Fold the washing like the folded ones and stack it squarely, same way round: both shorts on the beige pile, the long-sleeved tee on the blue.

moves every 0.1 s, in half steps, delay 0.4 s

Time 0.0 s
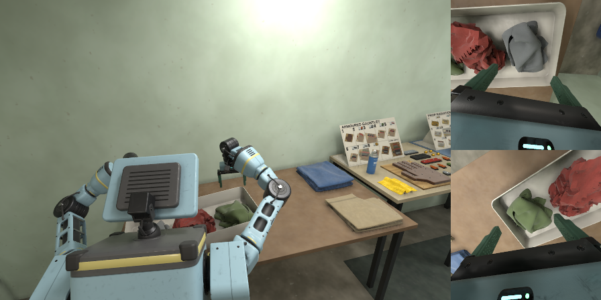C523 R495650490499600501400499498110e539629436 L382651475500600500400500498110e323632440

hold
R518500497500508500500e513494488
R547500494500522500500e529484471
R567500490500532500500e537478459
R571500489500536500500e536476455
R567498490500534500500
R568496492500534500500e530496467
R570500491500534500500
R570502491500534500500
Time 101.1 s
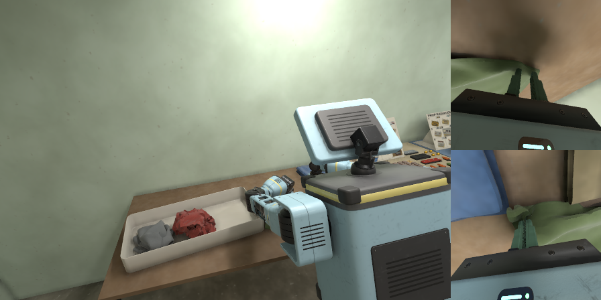C523 R626719551499600499518500402003e673649491 L579719543514588545452466581020e521655462

R499494498500500500530 L497488497500500500510
R500466494 L488468486
R501434493500500500512e526464507 L475444471500500500518e447468491
R503416492 L467432461
R506416489499500498506 L468436459498502501500
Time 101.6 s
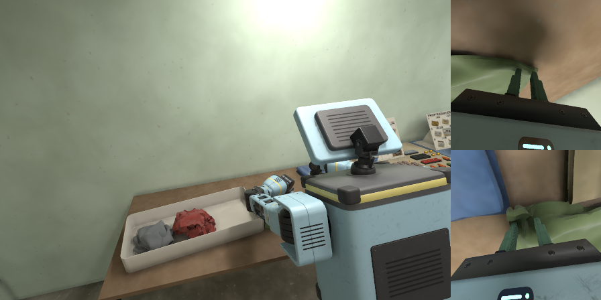C523 R626719551499600499518500402049e673648491 L578717542513588545452466581022e520654463

R513434478 L471456460493512505500
R519450467500500500506 L474478461489524509503
R527462459 L476488462487530512500
R527460459498500501506 L479488463487530512500
R525460460 L476488462487530512500
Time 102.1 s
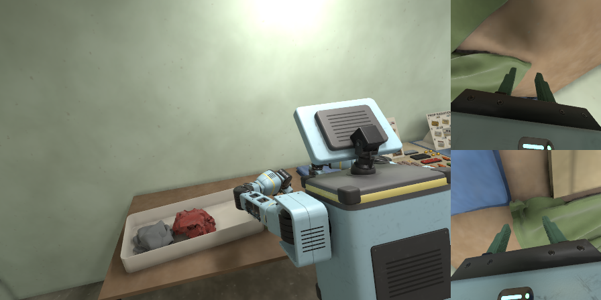C523 R627699547500600500518500402067e681639492 L571702533513589544456466583040e506646459

R525460460498500501506 L472490462487530512500
R527460459e544478487 L474490463486530512500
R527460459500500500507 L474490463486530512504
R527458461 L476490462487530510500
R527460461497500499506 L472492462487530510503
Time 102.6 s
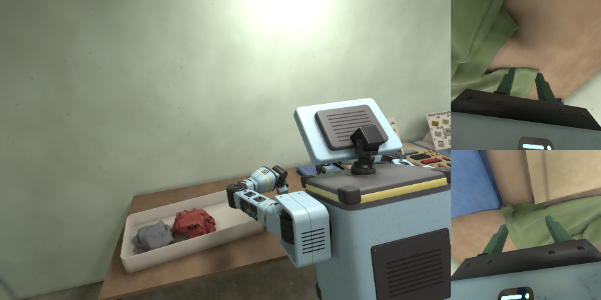C523 R634688536499600500518500402085e695635489 L564699523514594530484473595043e499641457

R525458460 L473488466487530512500
R525460460500500500506 L473488466487530512500e488476496
R527462459 L474488463487530512500
R526462457498500501507 L472488462486530512500
R524460458 L472488462486530512506
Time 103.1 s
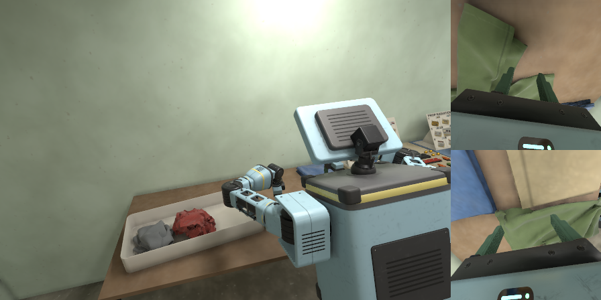C523 R641677526499600500518500402098e706630485 L557696514510598515514484598048e495637454

R522464463e527478482 L472490468487528512500
R514478477 L484494481492516507497
R505492491
L499500498500500500500
hold
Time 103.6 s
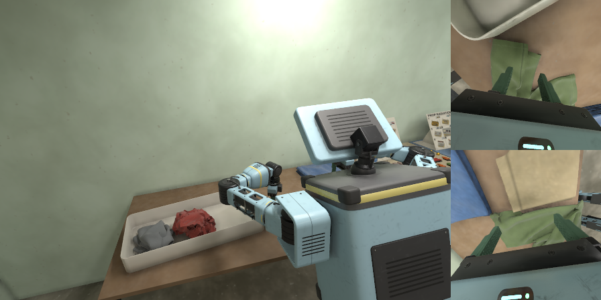C523 R648667515499600500518500402110e715626480 L550693504501600501541498591054e491632453

L498500501500500500500
hold
hold
hold
R463508493501504502495 L483488474500490500505
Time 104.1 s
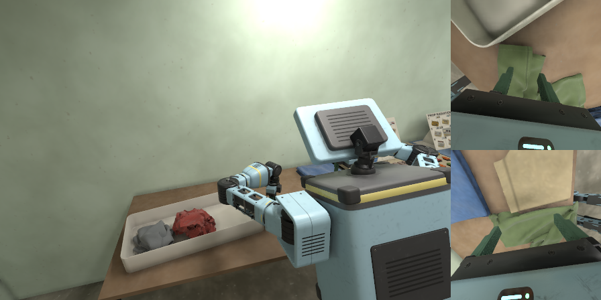C523 R649666514499600499518499402110e716625479 L549692503500600500543500590051e491632452

R423516486500510506490 L466476449500482500509
R404520481499512509500 L456472440500478500500
R406520482499512509485 L460476438500478500506
R412522486499512509500 L463474441500478500500
R415524487500512511486e447512524 L463472441500478500505
R412524484500512511500 L463472441498478501500
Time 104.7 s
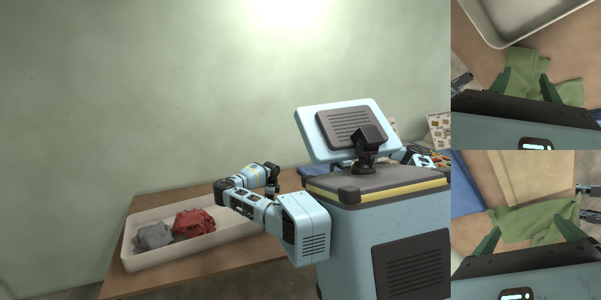C523 R636669511495600499512500401110e709627484 L543688495500600500533500594060e484630446

R409522483499512509496 L463472440498478501505e462480444
R410524485499512509500 L461474440500478500500
R410524485500512511494 L460474438499478498505
R412524486500512511500 L459474441497478499500
R412524486499512509494 L462470444498478501506
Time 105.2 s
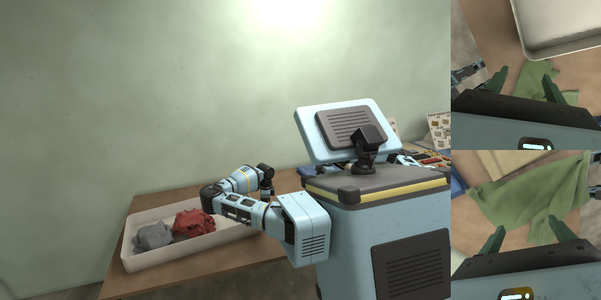C523 R612675507487599500501500400086e693631491 L533681479500600501513499599076e472626431

R415534487502510510500e438518506 L475474454499480498500
R418542490503510512493 L490480465500482496506
R419546492503510512500 L497482471500484496500
R419546492502510510493 L498482473500484496506
R421546491502510510500 L496482474500484494500
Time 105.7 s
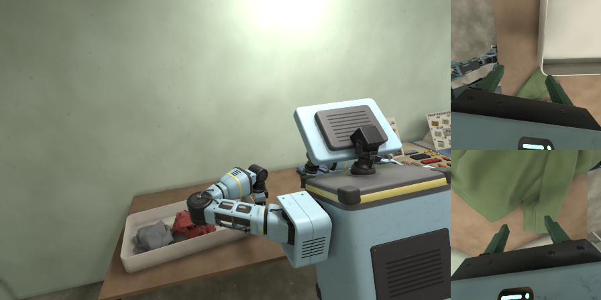C523 R588682504479598502490499401074e675637494 L523674464501600501493499600087e464624414

R420546489503512512493 L495482472500484494506
R420548489503512512500 L497482471500484496500
R421546491504510511493e441526483 L500482472500486496506
R421546491504510511500 L498482473502486495500
R423544492503510512500 L496484474502486495500
